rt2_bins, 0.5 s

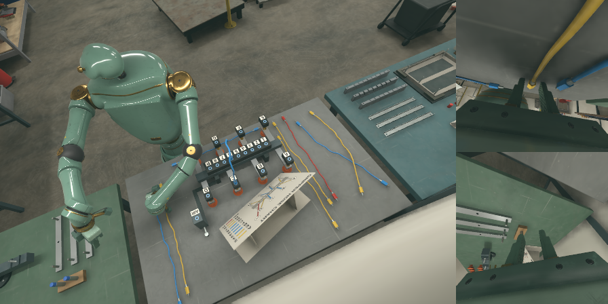R 703 -143 217, 37 -26 -89, 58 81 0, 30. L 415 25 16, -67 -24 -70, 33 -94 0, 30. Base. Camera 845 508 1087, -49 -9 -87, 5 99 -13

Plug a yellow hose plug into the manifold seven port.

0 128 128 128 128 128 128 186 127 128 128 128 128 126 255 128 128 128
